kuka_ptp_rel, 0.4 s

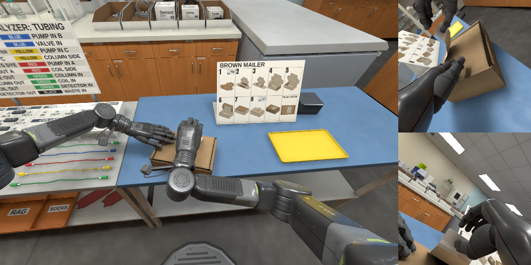R joints 42 10 -78 107 131 95 -103, 489 17 967, 80 -13 -59, 58 -9 81, 23, tips 15 27 125, 22 65 126, 4 65 125, -13 65 122, -27 67 109. L joints 77 42 -96 69 135 -55 -85, 517 175 845, 1 -18 -98, -2 98 -18, 30, tips 55 -104 75, 27 -144 97, 4 -153 102, -18 -145 98, -40 -123 85. Torso joints 308. Base. Head -3 46. Camera 87 -2 1398, 67 -4 -74, -5 -100 0

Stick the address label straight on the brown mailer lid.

R: PTP_REL {A1 -0.27, A2 0.05, A3 -0.34, A4 0.74, A5 -0.20, A6 0.14, A7 -0.33}
R: GRIP(23.6)
L: GRIP(28.8)
